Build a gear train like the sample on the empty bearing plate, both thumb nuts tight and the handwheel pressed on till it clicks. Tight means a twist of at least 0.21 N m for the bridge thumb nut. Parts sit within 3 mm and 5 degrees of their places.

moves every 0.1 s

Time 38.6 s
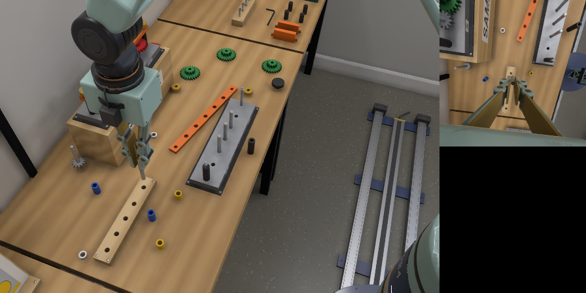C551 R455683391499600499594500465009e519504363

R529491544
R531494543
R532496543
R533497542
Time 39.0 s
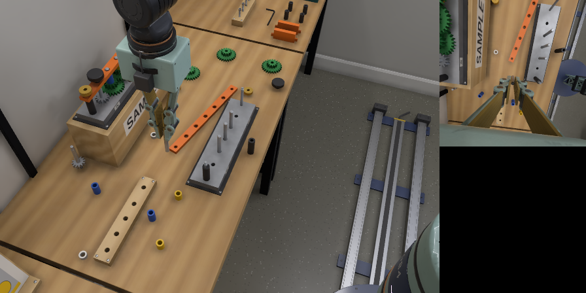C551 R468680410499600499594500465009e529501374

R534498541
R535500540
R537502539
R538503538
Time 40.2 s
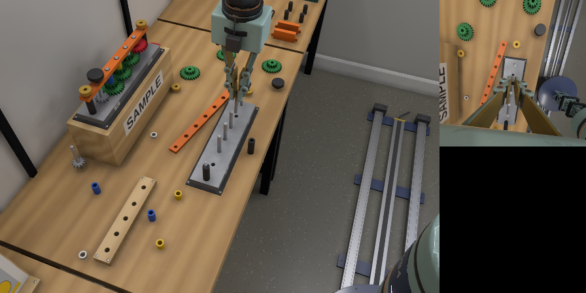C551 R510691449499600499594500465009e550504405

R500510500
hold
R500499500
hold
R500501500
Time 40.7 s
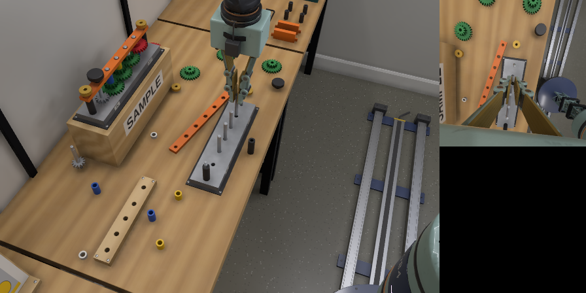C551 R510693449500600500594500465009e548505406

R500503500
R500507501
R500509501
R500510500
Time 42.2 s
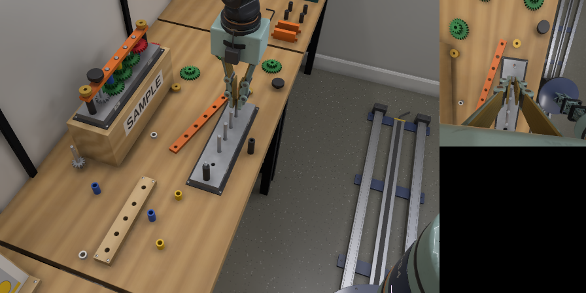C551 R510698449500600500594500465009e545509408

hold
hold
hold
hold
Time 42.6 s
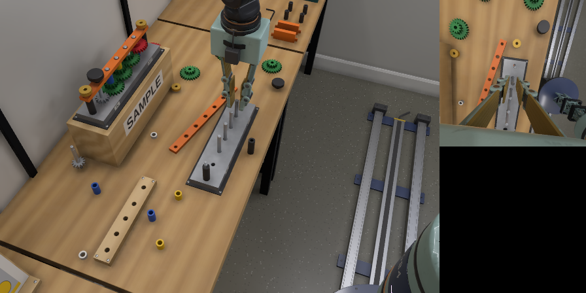C551 R510698449500600500594500465022e545509408

hold
hold
R500492500
R500482500
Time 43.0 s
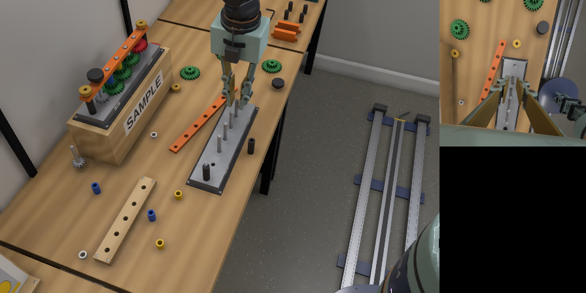C551 R510696449500600500594500465022e546508408

R498470498
R493466494500500500506
R481466486
R469471477
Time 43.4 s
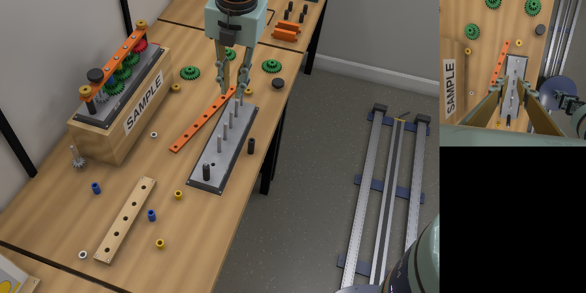C551 R507683446499600501594501465027e550500399

R460479471
R456485468
R454490468
R454493468
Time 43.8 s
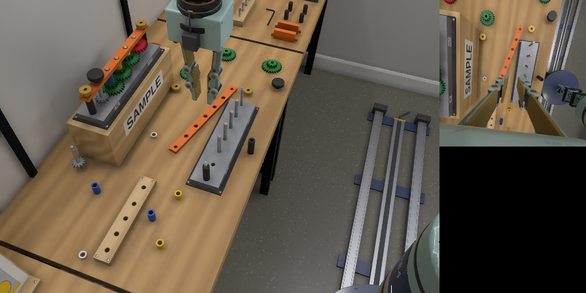C551 R486675432501600501594500465028e543497387

R453495469
R452497469
R451499470
R452500471
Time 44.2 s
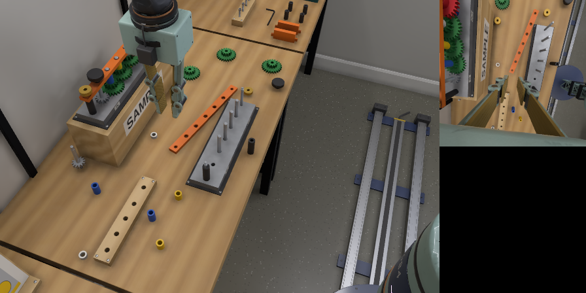C551 R466674419501600501594499465028e533500378

R451501472
R450503474
R449504476
R448506478
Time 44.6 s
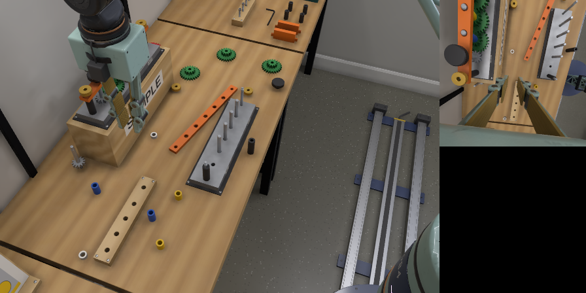C551 R448675409502600501594499465028e521506372

R447508481
R446511485
R446515493
R448517499
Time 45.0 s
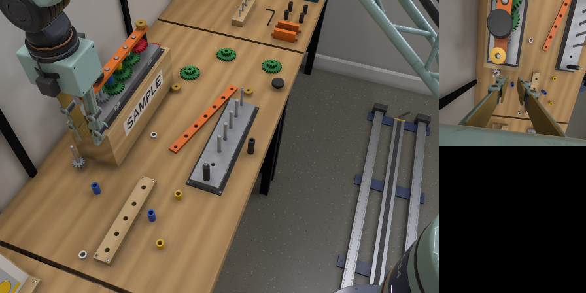C551 R422679403502600500594498465028e507518369

R455520508
R465521513
R477519513
R487515509
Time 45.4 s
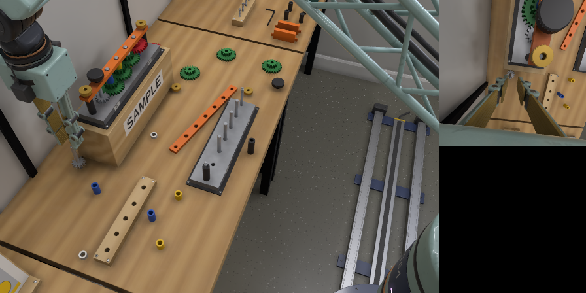C551 R409687407502600500594498465028e496532372

R495508505
hold
hold
hold
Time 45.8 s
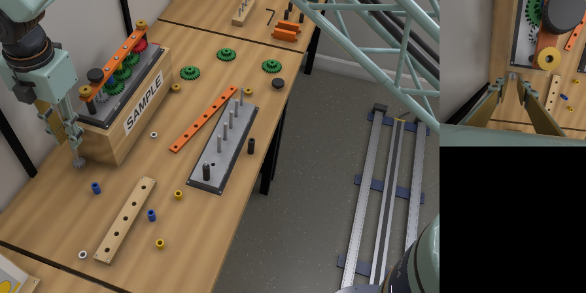C551 R408688407500600500594500465028e496533373

R501507500
R500515500
R500523500
R500525500
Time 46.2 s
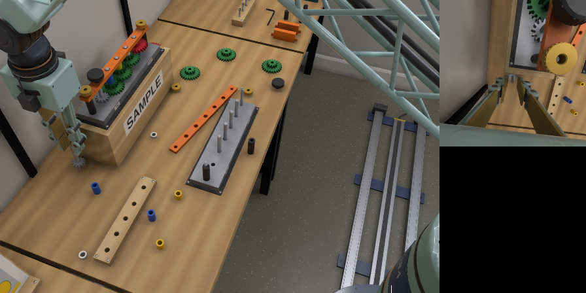C551 R409695407501600500594499465028e494536374

R500520500
R500513500
R500506500
hold
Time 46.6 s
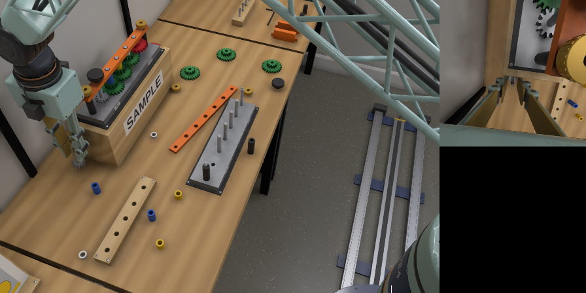C551 R408700407500600500594500465028e492539374

hold
R500500500500500500472
hold
hold
hold
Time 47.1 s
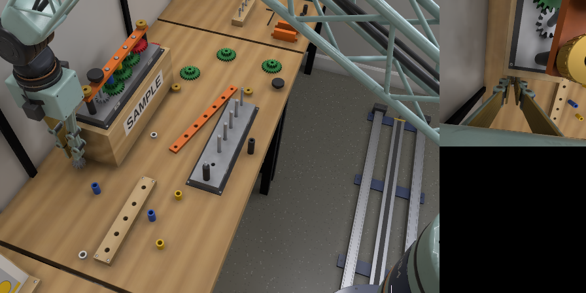C551 R408700407500600500594500465009e492539374

hold
hold
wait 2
R500492499
R502484497
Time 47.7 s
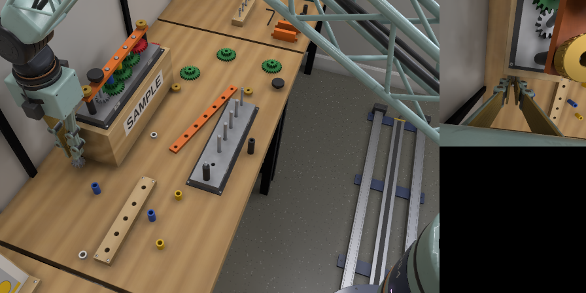C551 R408698407500600500594500465009e492539374

R507475487
R515471477
R526469472
R536471474
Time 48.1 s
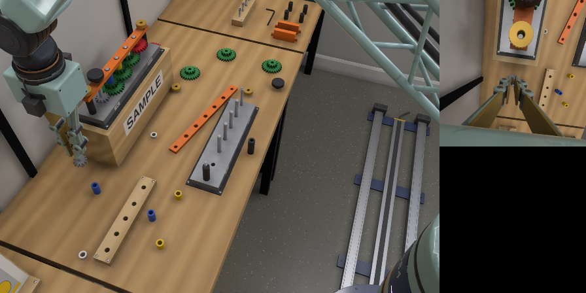C551 R417686398498600501594502465009e499526368

R545478481
R551482489498500498500
R554487496
R555490501
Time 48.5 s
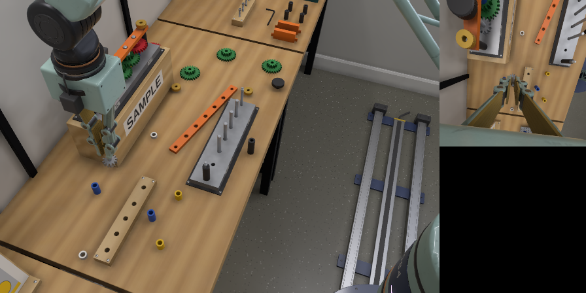C551 R435680394497600501594503465009e513510364

R555493505
R556495508
R556499511
R555502512
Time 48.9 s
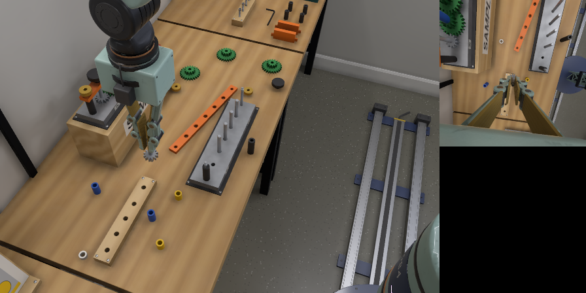C551 R462678397498600500594502465009e527500367

R554504514
R553507515
R552512515
R549518515
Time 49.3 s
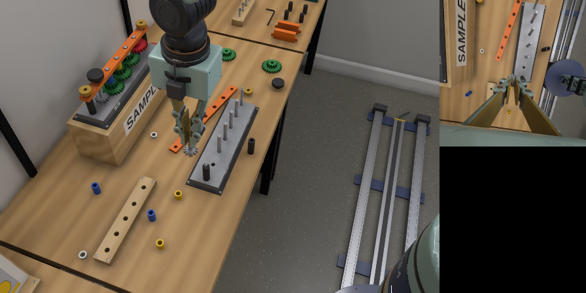C551 R482681403498600500594502465009e536495372

R539524513
R528528510
R515525505
R506519502
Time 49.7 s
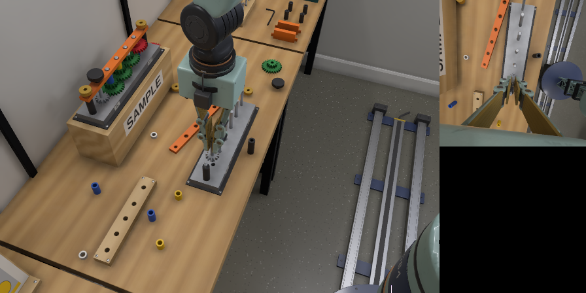C551 R494692407499600499594500465009e535499381

R501510500
hold
hold
hold
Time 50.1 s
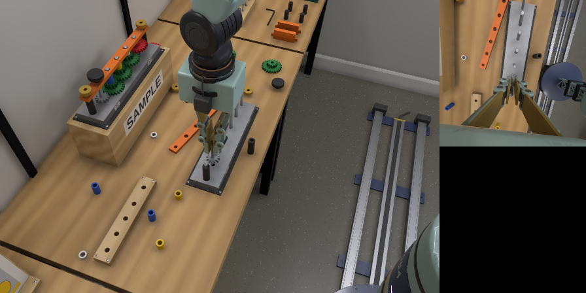C551 R495694407500600500594500465009e533501381

R499503500
R499506500
R499509500
R500510500
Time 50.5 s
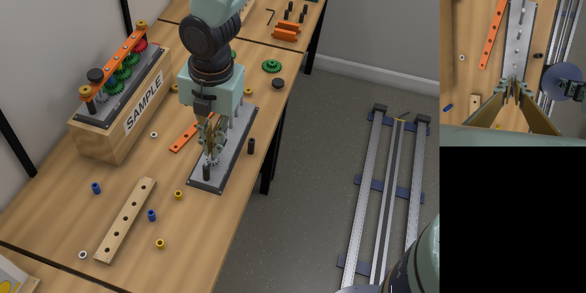C551 R494696407500600500594500465009e531503382

R500510500
R500508500
hold
R500501500
hold
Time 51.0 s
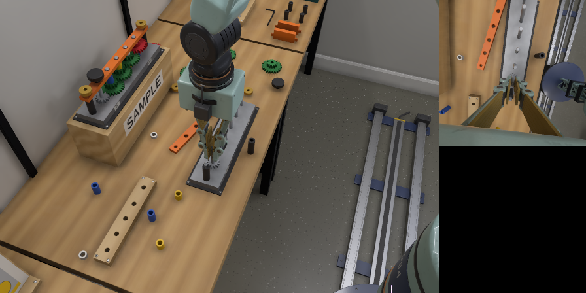C551 R494700407500600500594500465009e529505384

hold
R500500500
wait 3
R500500500500500500514
R500500500500500500513
hold
hold
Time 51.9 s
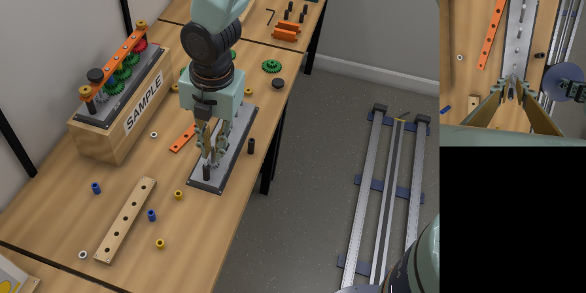C551 R494700407500600500594500465022e530505384

hold
hold
R500493500
R500485500
R500475500
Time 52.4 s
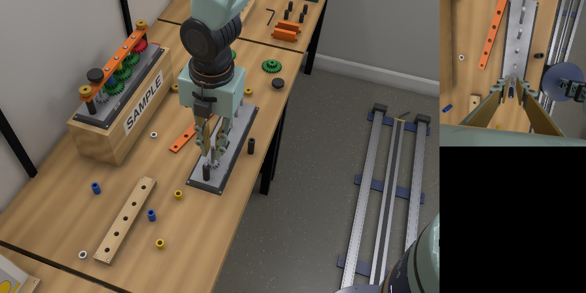C551 R494698407500600500594500465022e532503382

R501470501
R505473502
R510482505500500500514
R521495512
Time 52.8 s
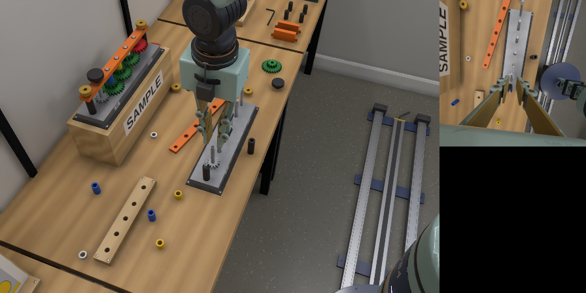C551 R496686408499600500594501465024e540495378

R531504517
R537514521
R538520520
R534521518
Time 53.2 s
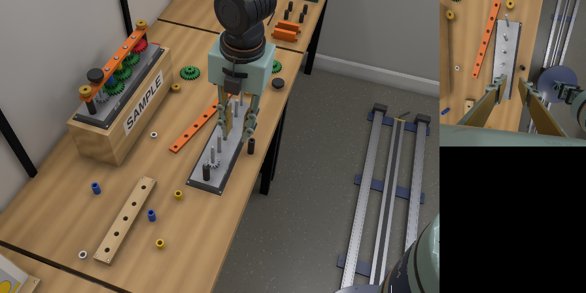C551 R509689415499600500594501465036e545496388

R527519514
R518516510
R511512506
R505506502
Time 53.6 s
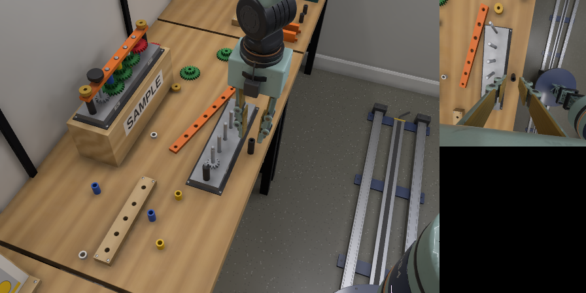C551 R519697421499600499594501465036e546500396

R501502500
hold
hold
R499506500
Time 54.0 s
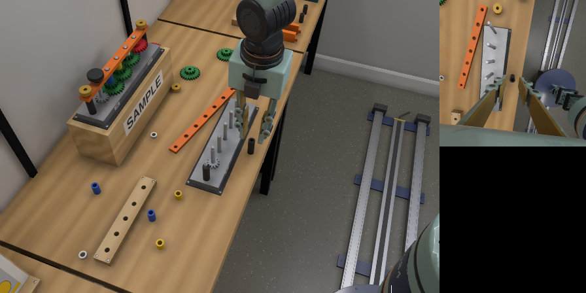C551 R520698421499600500594501465036e546501396

R499511500
R499517500
R500518500
R500515500
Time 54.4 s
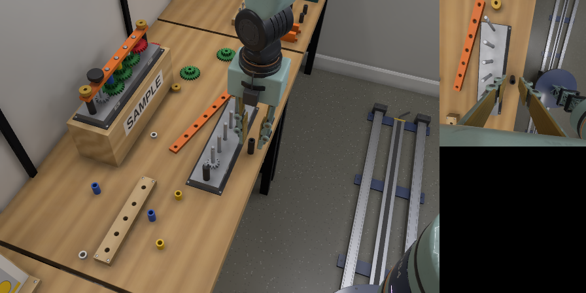C551 R519704421500600500594500465036e541506400

R500510500500500500500
R500504500
hold
R500500500
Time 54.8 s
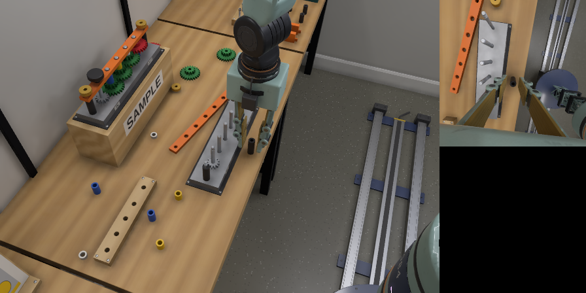C551 R519707421500600500594500465036e540508401

R500500499500500500464
R500500500
hold
hold
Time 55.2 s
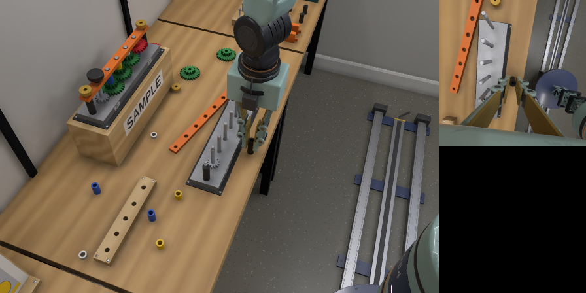C551 R519707421500600500594500465017e540508401

hold
hold
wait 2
R500493500
R500484502
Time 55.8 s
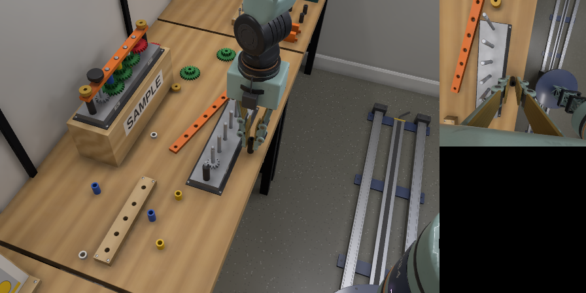C551 R519705421500600500594500465016e540507401

R499473510
R497468520
R497467530
R495469539
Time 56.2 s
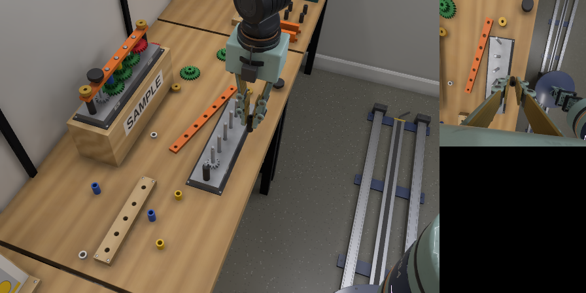C551 R518691430500600499594500465016e549499397

R495474544
R494477546
R494482546
R495486544
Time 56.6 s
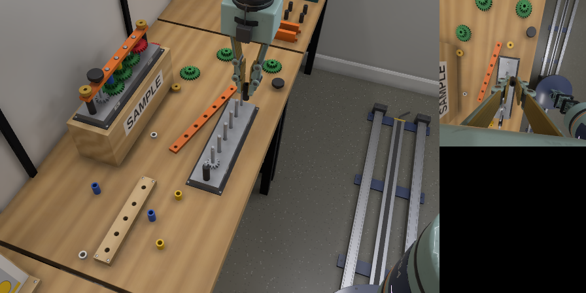C551 R516683447500600498594500465016e556498401

R496493537
R497499529
R498506517
R499510507
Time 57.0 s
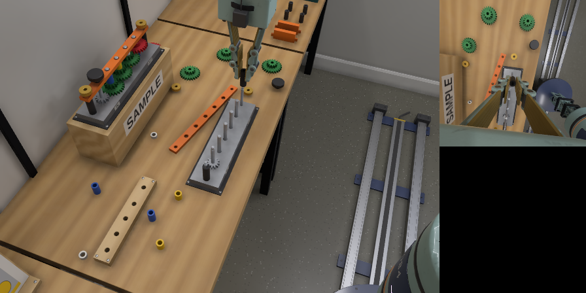C551 R514682460500600498594499465016e556501406

R500507502
hold
hold
hold
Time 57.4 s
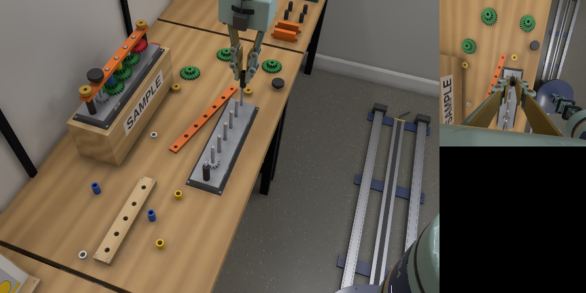C551 R514683460500600500594500465016e556502407

R499505500
R499510500
R499519500
R500525500
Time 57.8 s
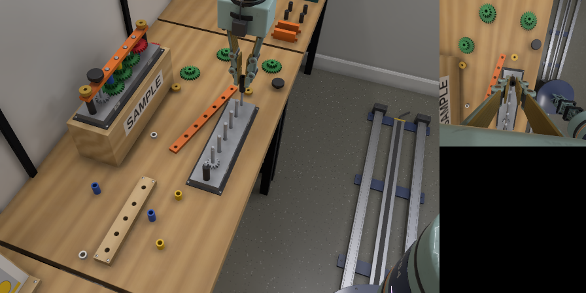C551 R514689460500600499594499465016e553504409

R500531500
R501532500
R500526500
R500517500
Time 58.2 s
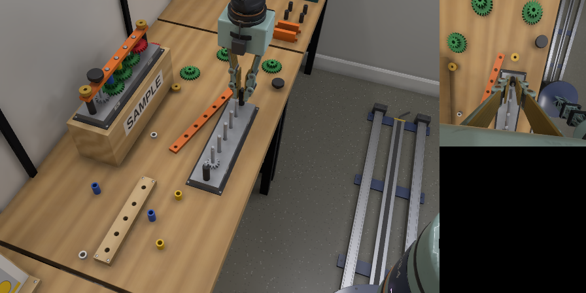C551 R514701460500600500594500465016e549512416

R500506500
hold
hold
hold
R500501500500500500514
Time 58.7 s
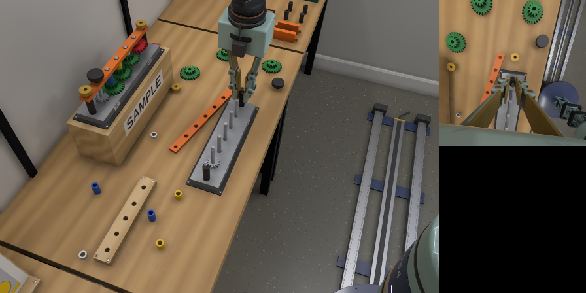C551 R514702460500600500594500465016e548513416

hold
hold
hold
hold
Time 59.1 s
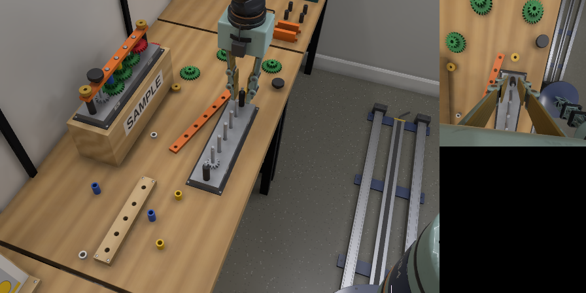C551 R514702460500600500594500465030e548513416

hold
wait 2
R500492500
R500482500
R500469499
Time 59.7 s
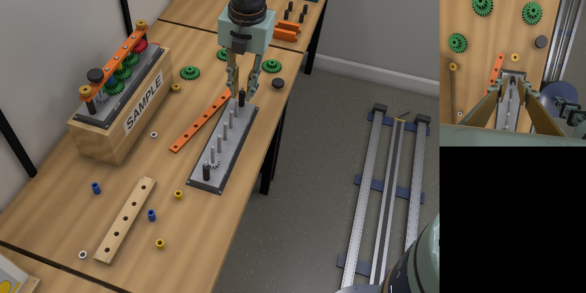C551 R514698460500600500594500465030e549511415

R498463498
R491463491
R481469483500500500506
R471478473
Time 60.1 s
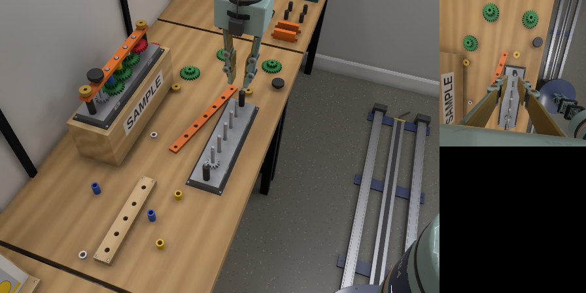C551 R510683456499600501594501465030e553501404

R464484466
R460491464
R459495464
R460498463
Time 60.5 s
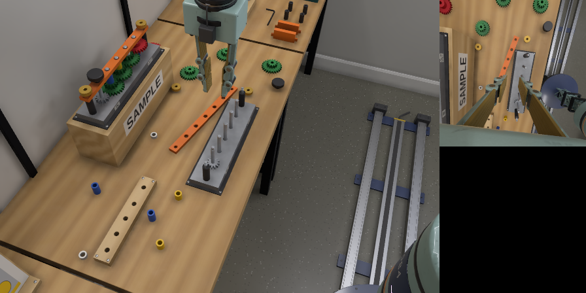C551 R494678441500600501594500465036e545499393

R459499463
R458502464
R458504464
R459506464
